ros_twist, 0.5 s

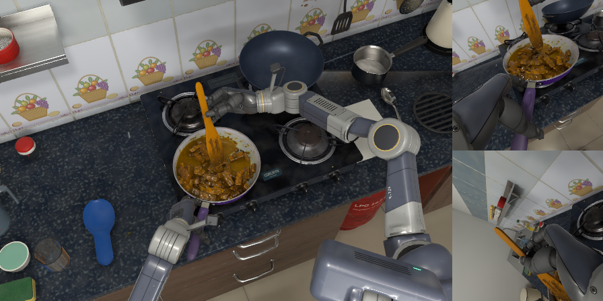R 659 35 373, -33 94 9, 91 34 -23, 0, tips 16 38 124, 21 54 126, 3 51 126, -12 49 121, -27 49 109. L 455 139 189, -4 -37 -93, -99 10 0, 93, tips 15 7 124, 23 -101 125, 6 -101 125, -10 -40 66, -21 -39 59. Base. Camera -46 237 1351, 50 -18 -85, -37 -93 -2

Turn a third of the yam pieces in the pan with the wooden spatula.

right_twist: {linear: {x: -0.016, y: -0.009, z: 0.055}, angular: {x: 0.08, y: -0.31, z: -0.28}}
right_gripper: {position: 0.000}
right_thumb: {thumb_x: -0.002, thumb_y: 0.001, thumb_z: -0.001}
right_index: {index_x: 0.000, index_y: 0.000, index_z: 0.000}
right_middle: {middle_x: 0.000, middle_y: 0.000, middle_z: 0.000}
right_ring: {ring_x: 0.001, ring_y: -0.002, ring_z: -0.002}
right_little: {little_x: 0.000, little_y: 0.000, little_z: 0.000}
left_twist: {linear: {x: 0.000, y: 0.000, z: 0.000}, angular: {x: 0.00, y: 0.00, z: 0.00}}
left_gripper: {position: 0.094}
left_thumb: {thumb_x: 0.000, thumb_y: 0.000, thumb_z: 0.000}
left_index: {index_x: 0.000, index_y: 0.000, index_z: 0.000}
left_middle: {middle_x: 0.000, middle_y: 0.000, middle_z: 0.000}
left_ring: {ring_x: 0.000, ring_y: 0.000, ring_z: 0.000}
left_little: {little_x: 0.000, little_y: 0.000, little_z: 0.000}
cmd_vel: {linear: {x: 0.000, y: 0.000}, angular: {z: 0.000}}
